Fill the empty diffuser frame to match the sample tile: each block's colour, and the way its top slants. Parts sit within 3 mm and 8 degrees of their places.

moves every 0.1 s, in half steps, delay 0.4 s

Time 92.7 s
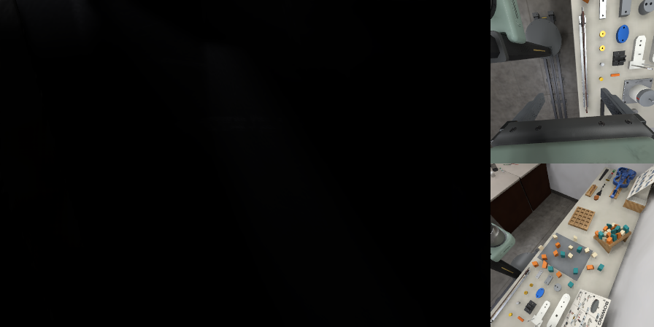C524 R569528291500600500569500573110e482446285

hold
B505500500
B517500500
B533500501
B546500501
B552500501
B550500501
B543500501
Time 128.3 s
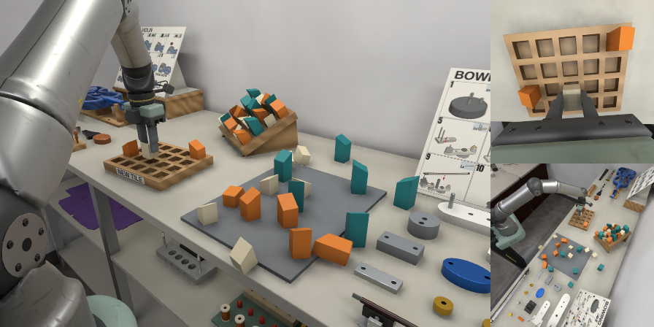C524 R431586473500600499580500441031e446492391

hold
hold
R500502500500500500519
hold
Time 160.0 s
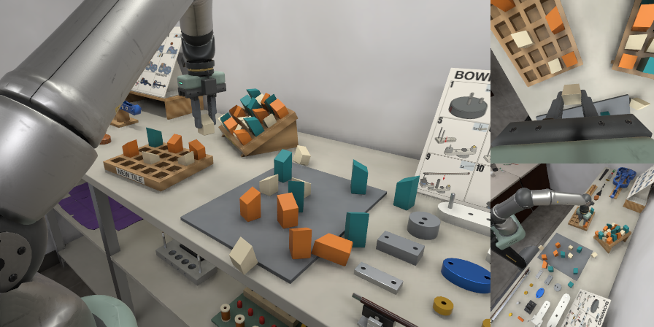C524 R470566465500600500580500561031e478484378

R435518503500484500500
R457518502501488503500
R481510500
R496502500500498500500
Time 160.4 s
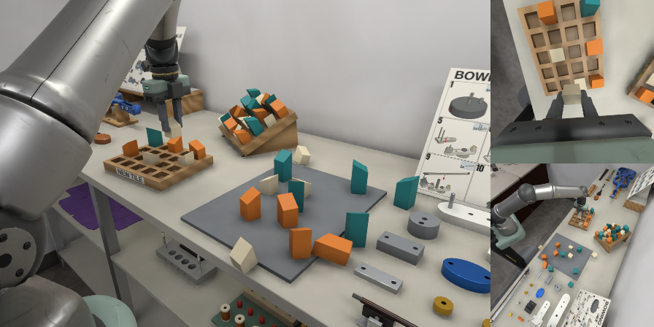C524 R448568466500600500565500576031e470484381

R500500500
hold
R502504501
R501520498
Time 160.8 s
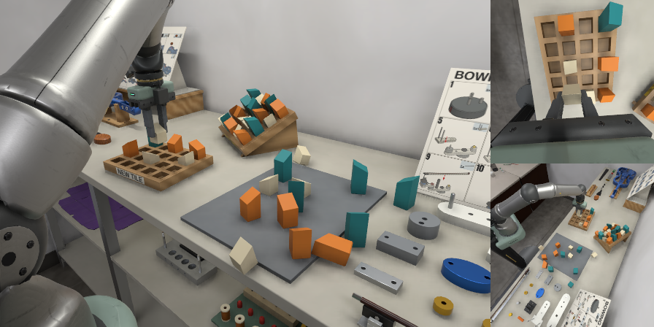C524 R440571466500600500560500580031e467486384

R501540498
R502556501
R502562501
R501554498
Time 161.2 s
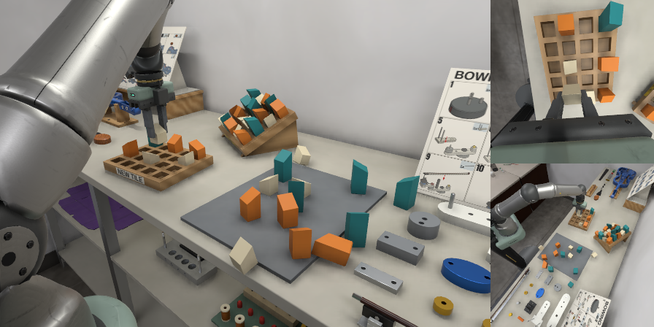C524 R440572466500600500560500580031e467486384

R501538498
R500526500
R500520500
R500518500
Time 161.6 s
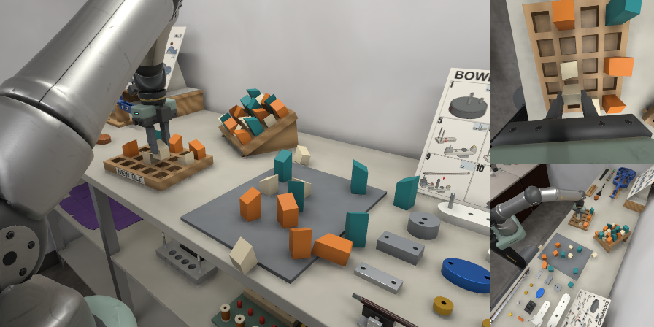C524 R441584466500600500560500580031e467490387

R500518500
hold
R500502500
hold
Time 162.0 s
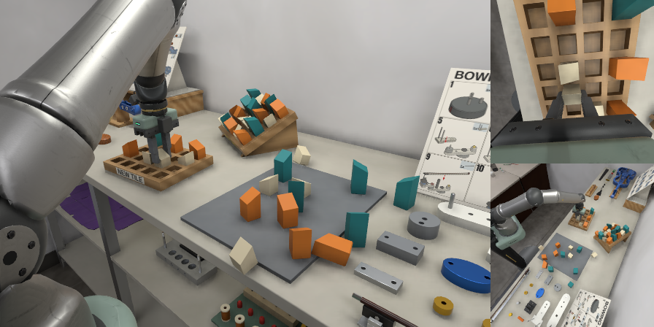C524 R441590466500600500560500580031e467493388

hold
R500502500500500500519
hold
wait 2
R500486500
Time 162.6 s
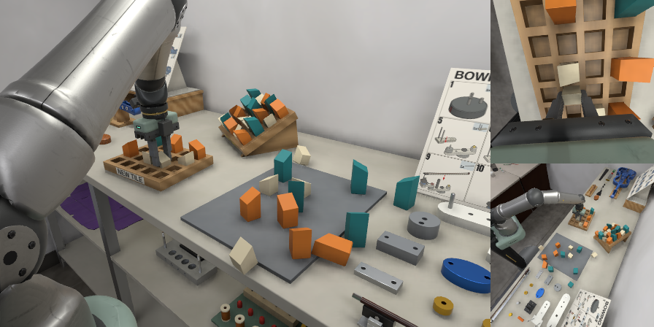C524 R441592466500600500560500580031e467494389

R500464500
R506452494500502500500e508476484
R515452483500506500500e514470478
R532460466500512500500e522458464
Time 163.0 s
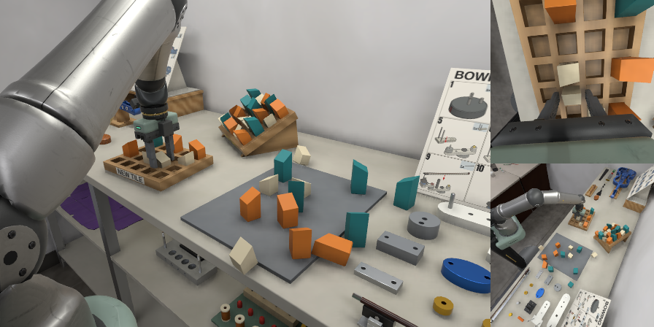C524 R441592466500600500560500580050e467494389

R548468445500518500500e530446450
R563476431500520500486
R567482424500520500500
R568488422500520500500
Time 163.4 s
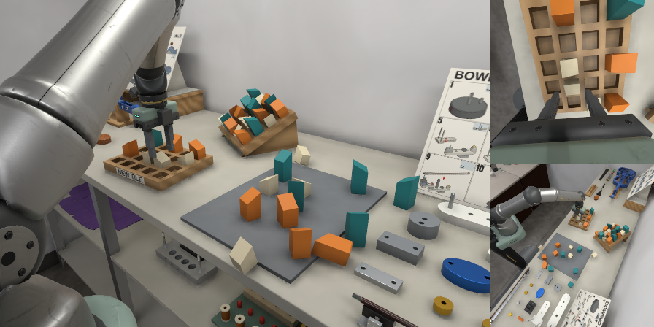C524 R442583464500600500561500579050e469489385

R569490421498520499500
R569492421497520501500
R568494422499520502500e524466437
R570498423500522500500e520468437
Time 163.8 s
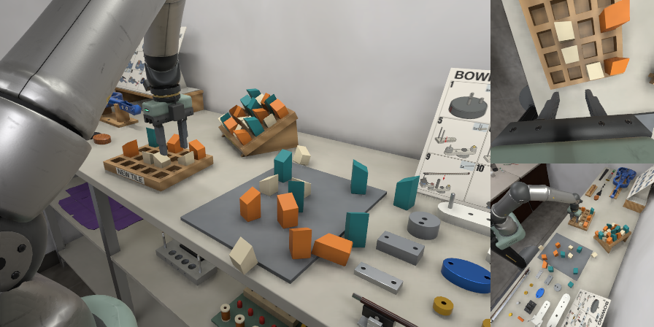C524 R455577450500600501572499569050e475476372

R571498422498522499500e513470440
R568498422497520501500
R568500422499520502500
R569502421500520500500
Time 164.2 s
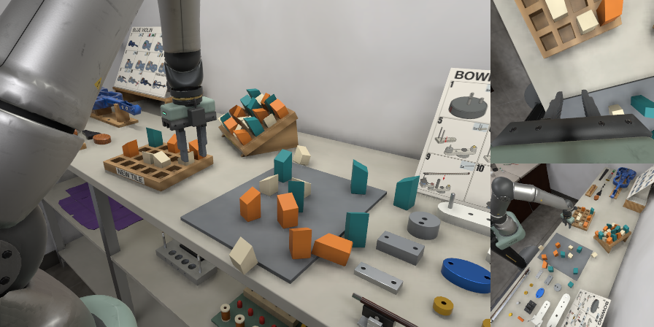C524 R470575433500600500582500557036e480466358

R569502421500520500500
R568504422500520500500
R568506422498520499500
R568506422498522499500e510492457
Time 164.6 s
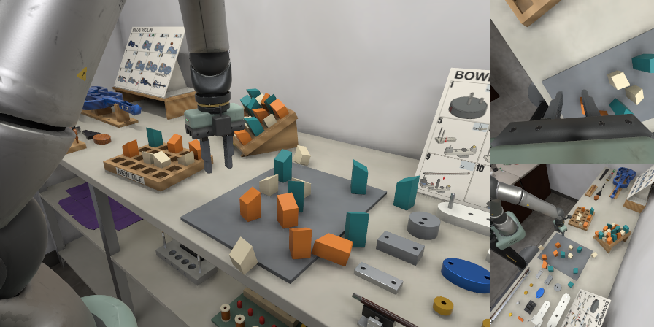C524 R485575415500600500590500543036e482460345

R570508423500522500500
R568512422500520500500
R564514429500518500500
R553516441500516500500
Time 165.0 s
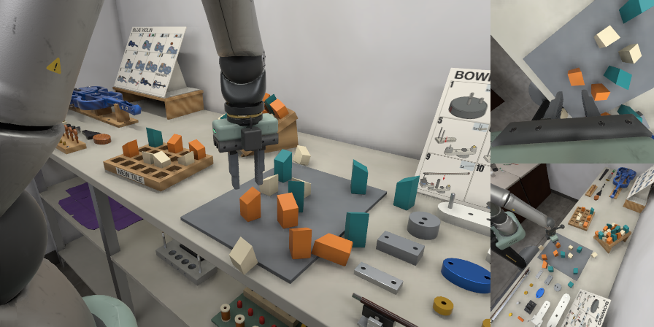C524 R501576398500600500596500529036e482456334

R538516457498512499500
R522512476498506499500
hold
hold
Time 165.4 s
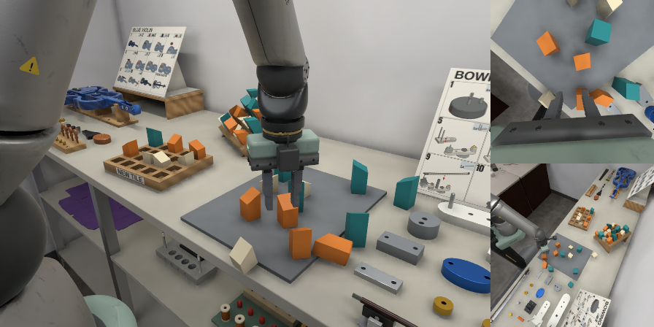C524 R516579381500600500599500513036e485455325

hold
hold
R500520500500502500500
R498540499
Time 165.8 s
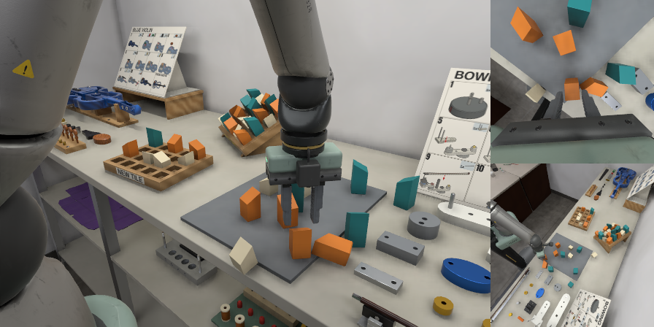C524 R521581375500600500600500508036e487456324

R500540500
R500528500
R500516500
hold
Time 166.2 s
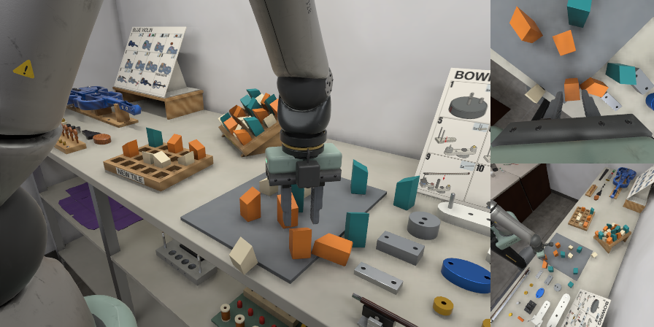C524 R521583375500600500600500507036e488456324

hold
hold
R500500500499500502464
hold
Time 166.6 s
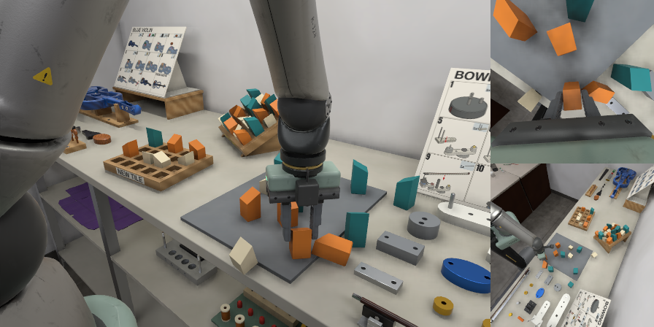C524 R521589375500600500600500507036e492459327

R500500500
hold
R499486502501502498500
R498464503500504500500
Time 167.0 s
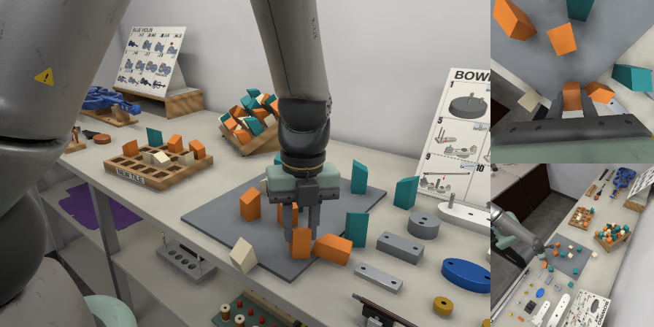C524 R521589375500600500600501507031e492460327

R489444514500508500500
R474430535500512500500e455474489
R459432555500514500500
R451444569500514500500
R444458576499516502500
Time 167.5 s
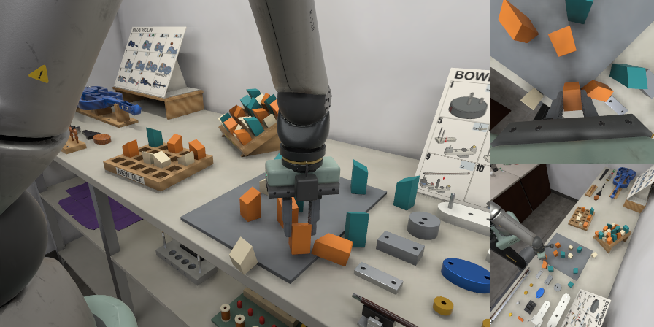C524 R521586375500600500600500505031e490458326

R440466578500516500500
R441474581502516501500
R439480585502516501500
R439484585500516500500e497512543
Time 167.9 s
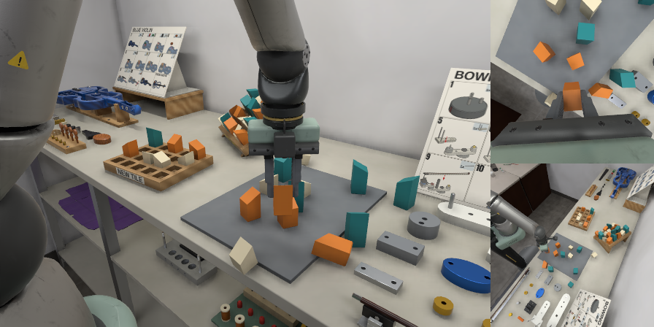C524 R513572386500600500600500495031e480453327

R438486582500516500500e501516545
R438490582500514500500
R439492585500514500500
R438494586502516501500
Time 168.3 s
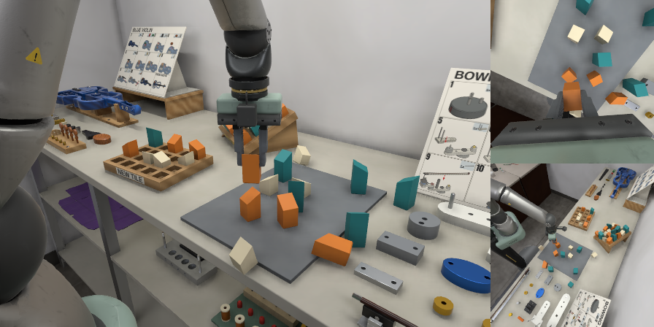C524 R500565404500600500598500483031e476454335

R439496585502516501500
R437498584501516498500
R437500584501516498500
R437502584500514500500e487540564
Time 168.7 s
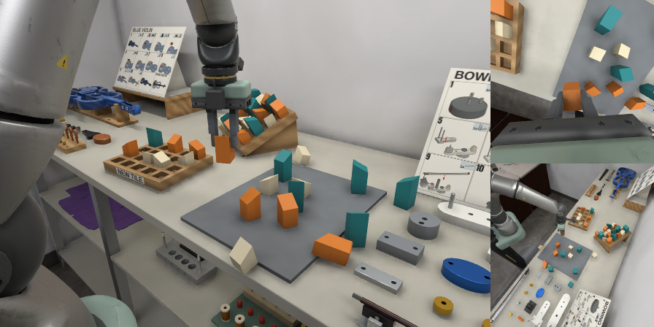C524 R486563423500600499596500471031e476458346

R439504585502514501500
R440506583502516501500
R437506584501516498500
R440512583501516498500
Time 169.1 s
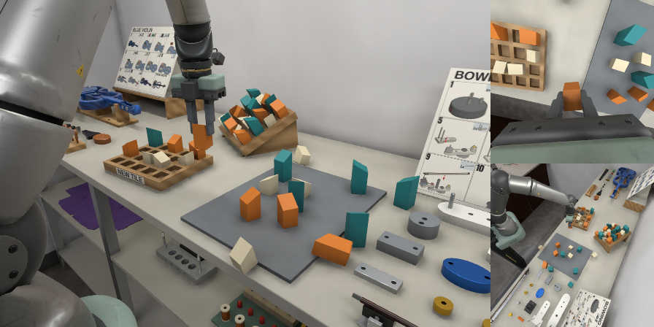C524 R472562441500600500591500459031e472464360

R443516578502514501500
R453516562502512501500
R468516544501508498500
R482512526501504498500
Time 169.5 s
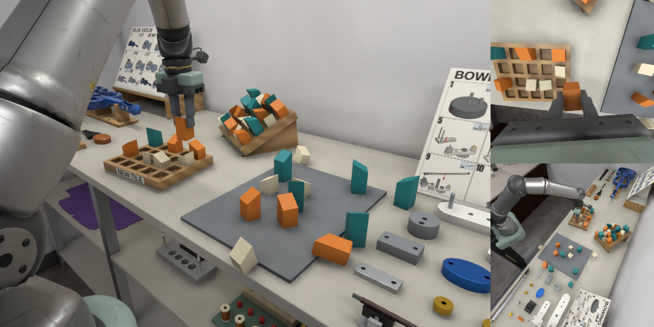C524 R458563460500600499586500449031e466475375

hold
R499500502
hold
hold
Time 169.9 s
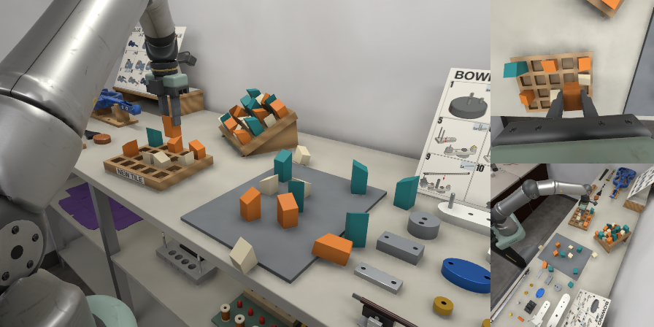C524 R448567474500600500581499441031e459487387

R500520500
R499542497500502500500e510514506
R498558499
R500562500
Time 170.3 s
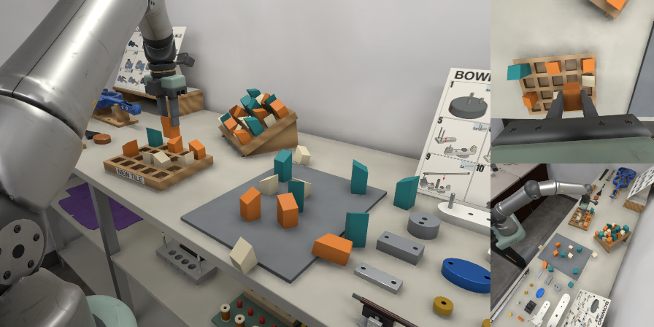C524 R447568475501600500580500441031e458488388

R500552500
R500538500
R500526500
R500522500
